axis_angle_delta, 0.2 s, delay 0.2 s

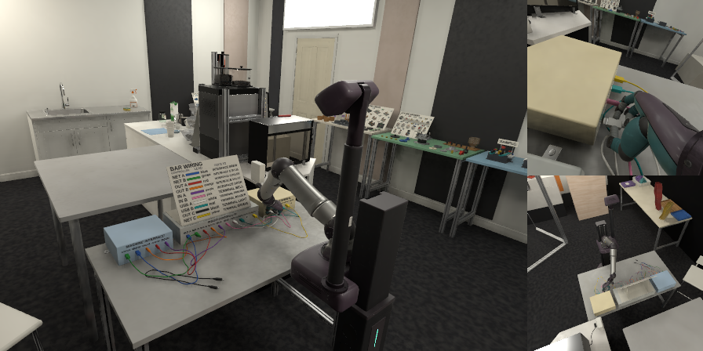R 704 -213 35, 39 -6 -92, -11 -99 2, 4, tips 17 33 107, 20 59 109, 7 45 63, -10 43 55, -22 42 51. Base. Camera -609 924 901, 73 -59 -34, -62 -79 4

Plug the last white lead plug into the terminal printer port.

position: 0.8 0.0 0.0; rotation: -0.37 0.92 -0.14 0.1; gripper: 0.0; thumb: 0.2 1.6 -0.9; index: 0.1 -1.6 -1.0; middle: 0.0 0.0 0.0; ring: 0.0 -0.1 0.1; little: 0.0 0.0 0.0
base: 0.0 0.0 0.0
